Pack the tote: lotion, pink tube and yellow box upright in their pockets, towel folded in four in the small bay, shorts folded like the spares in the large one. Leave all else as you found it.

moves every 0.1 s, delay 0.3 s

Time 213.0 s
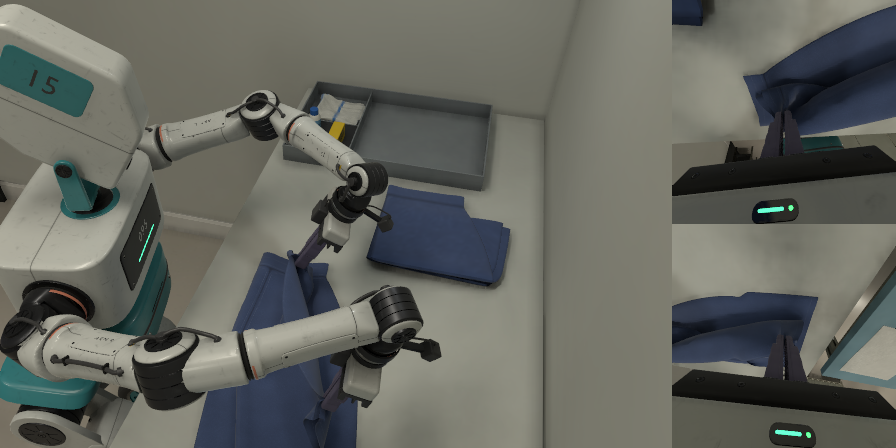C543 R503723380466594505486500401004e452667361 L486732468450587502495500400004e466674520

R504510500 L502505500500498502500
R502505500 L501502500
hold
R500500499500500500500
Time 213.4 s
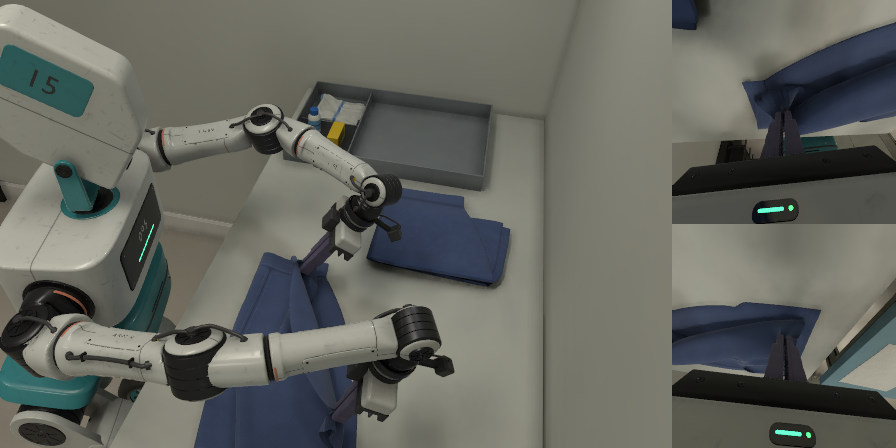C543 R507731380461592504489500401004e458674368 L488736468443582500500500400004e468679515

hold
hold
hold
hold
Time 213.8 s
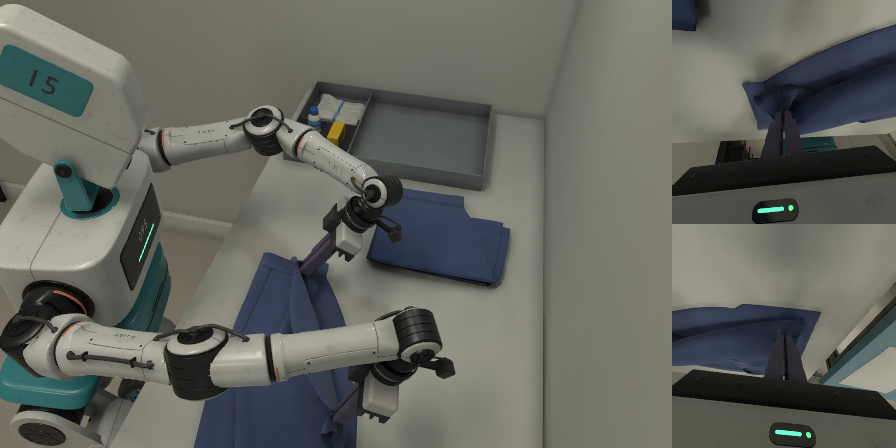C543 R507732380461592504489500401004e459675369 L488736468443582500499500400004e468680515

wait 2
R500500500
L500501500
R500501500e501496501 Le501497499
Re501493500 L500501500500499501500e501495499
Re501491497 Le501493500
R500501500e501491496 L500501500500500500500e502492501
Re501490496 Le502491502
Re501490496 Le502491502
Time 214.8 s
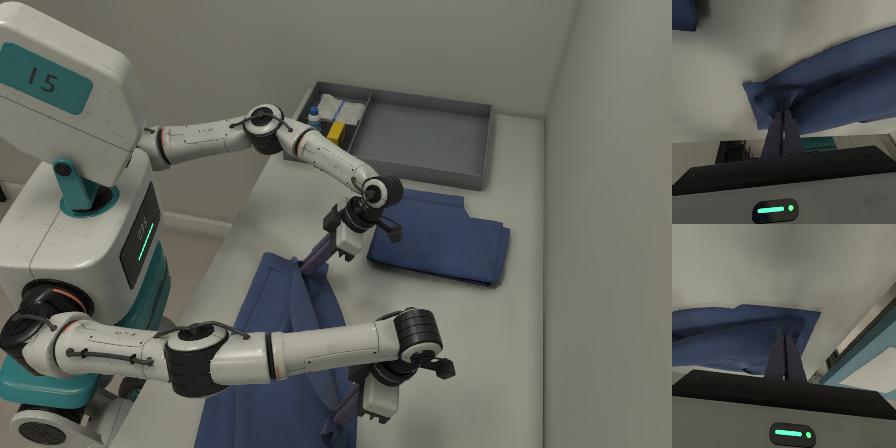C543 R507732380461592504489500401004e459674369 L488736468443582500500500400004e468679515

Re501490497 Le502491501
Re501490497 L500500500e501491501
Re501490498 Le502491500
R500499500e501491498 Le502491501
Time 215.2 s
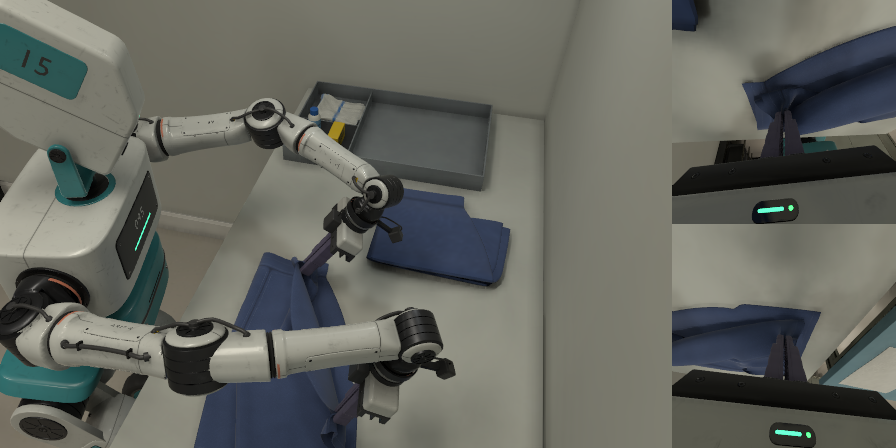C543 R507732380461592504489500401004e459669367 L488736468442582500500500400004e469675515

Re501491498 L500500500e502492501
Re501490499 L500499500e502491500
R500499500e501493500 Le501493500
Re501498500
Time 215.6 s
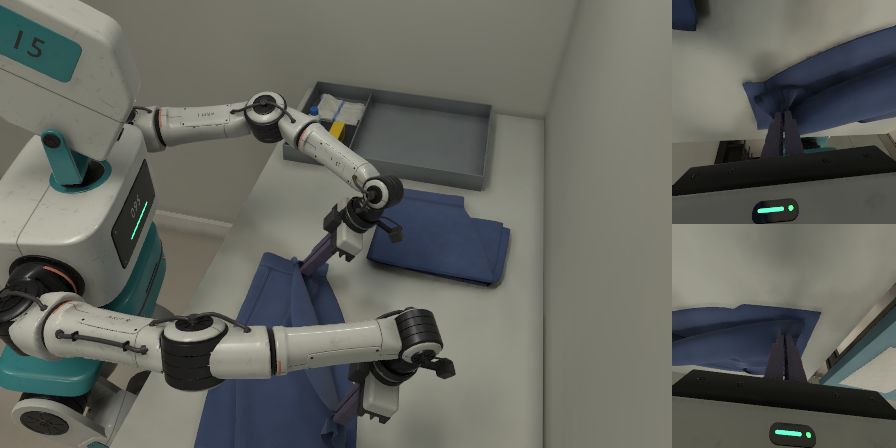C543 R507732380461592504489500401004e459665366 L488736468442582500500500400004e469671515

R500500500e501500500 Le501500501
hold
hold
hold
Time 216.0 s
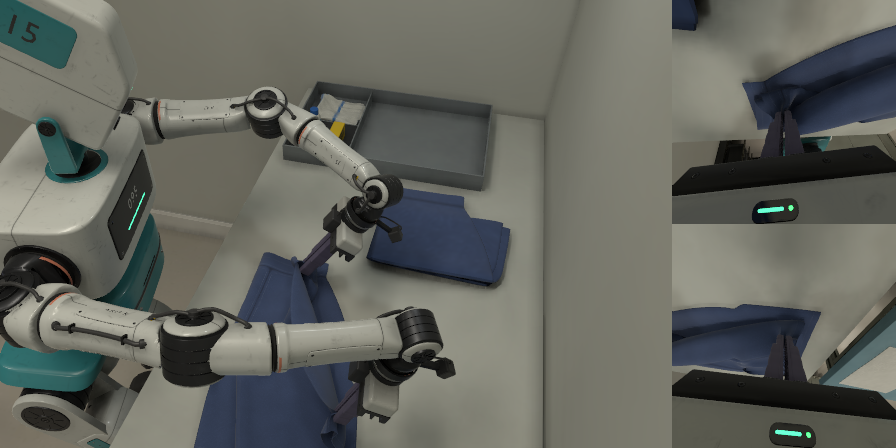C543 R507732380461592504489500401004e459663366 L488736468443582500500500400004e470669515

hold
hold
R497494500 L498497500
R494489501 L496493501500500499500
R489483501500500499500 L494489502500500498500
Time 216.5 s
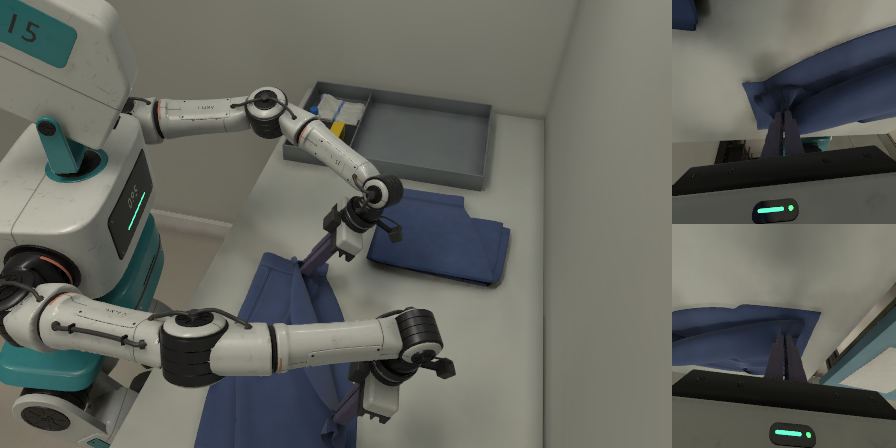C543 R507732380461592504489500401004e460662366 L488736468443582500500500400004e470669515

R486478502 L491487502500501498500
R482473502500500499500 L488484502500502498500
R479470502500501499500 L487483503500502498500
R476469503500501498500 L486483503500501498500
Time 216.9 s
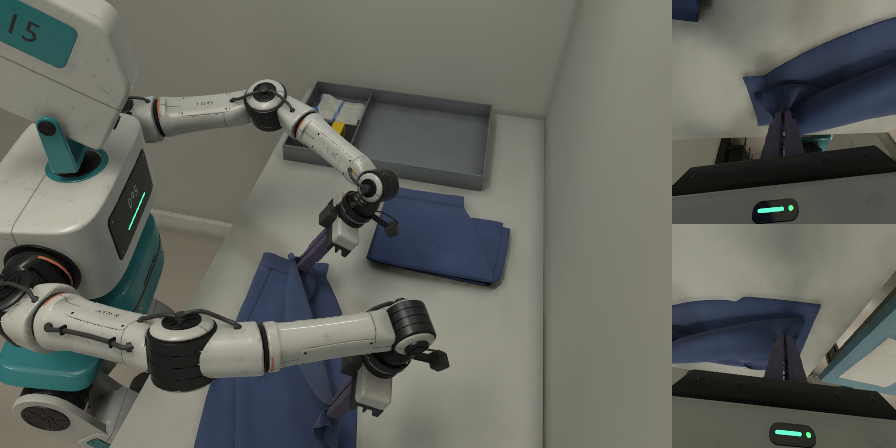C543 R504726380462593504489500401004e457658362 L486733468444583500499500400004e469666518

R475470503500501499500 L486484503500502498500
R474471503500501499500 L486484503500502498500
R474471503500501499500 L486484503500502499500
R473471503500501499500 L485485503500502499500
